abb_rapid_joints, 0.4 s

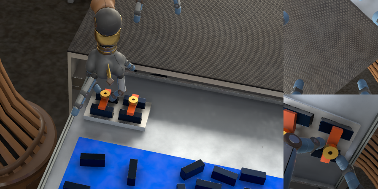R joints -55 87 105 108 98 76 -38, 640 -199 82, 0 0 -100, -95 30 0, 38, tips 0 -29 179, 146 0 157, 1 29 179, -146 0 157. L joints 33 113 -104 102 -69 73 -26, 671 94 276, 0 0 -100, 0 -100 0, 195, tips 0 110 179, 110 0 179, 0 -110 179, -110 0 179. Torso joints 426. Camera 1051 -1281 1147, -19 71 -68, 94 33 8
T_ROB_R: MoveAbsJ [-54.9,87.3,105.5,108.5,98.2,76.2,-37.8], vmax, fine, tool0;
T_ROB_R: g_MoveTo 38.4;
T_ROB_R: Set_thumb [0.0,-29.3,178.6];
T_ROB_R: Set_index [146.0,0.3,157.1];
T_ROB_R: Set_middle [0.5,28.7,179.0];
T_ROB_R: Set_ring [-145.9,-0.2,157.3];
T_ROB_L: MoveAbsJ [32.7,113.1,-103.6,102.1,-69.5,72.9,-26.5], vmax, fine, tool0;
T_ROB_L: g_MoveTo 195.4;
T_ROB_L: Set_thumb [0.0,109.8,178.8];
T_ROB_L: Set_index [109.9,0.0,178.8];
T_ROB_L: Set_middle [0.0,-109.9,178.8];
T_ROB_L: Set_ring [-109.8,0.0,178.8];
Set_torso [425.9];

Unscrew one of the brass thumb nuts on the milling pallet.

T_ROB_R: MoveAbsJ [-54.6,88.9,107.0,108.5,97.1,74.0,6.0], vmax, fine, tool0;
T_ROB_R: g_MoveTo 38.2;
T_ROB_R: Set_index [146.1,0.3,157.0];
T_ROB_R: Set_middle [0.5,28.3,179.0];
T_ROB_R: Set_ring [-146.2,-0.2,157.1];
T_ROB_L: MoveAbsJ [32.7,113.0,-103.7,102.1,-69.6,72.8,-26.5], vmax, fine, tool0;
Set_torso [427.1];
